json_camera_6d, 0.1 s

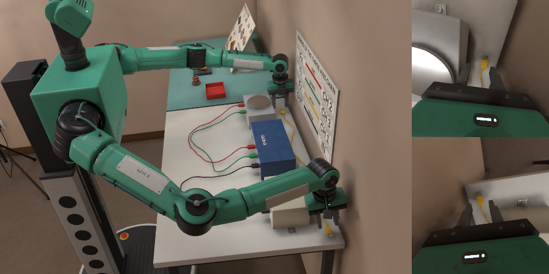R 377 265 1159, 26 78 57, -97 23 12, 40. L 345 -149 1738, 11 80 58, 99 -12 -3, 45. Base. Camera 983, -12 -80 -58
{"right": {"position": [0.377, 0.265, 1.159], "rotation": [0.040, 0.584, -0.811, -0.965, 0.232, 0.119], "gripper": 0.040}, "left": {"position": [0.345, -0.149, 1.738], "rotation": [-0.042, -0.584, 0.810, 0.993, -0.117, -0.033], "gripper": 0.045}, "base": [0.000, 0.000, 0.000]}

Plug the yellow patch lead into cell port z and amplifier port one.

{"right": {"position": [0.377, 0.267, 1.161], "rotation": [0.040, 0.583, -0.811, -0.964, 0.235, 0.121], "gripper": 0.040}, "left": {"position": [0.345, -0.149, 1.738], "rotation": [-0.042, -0.584, 0.811, 0.993, -0.117, -0.033], "gripper": 0.045}, "base": [0.000, 0.000, 0.000]}
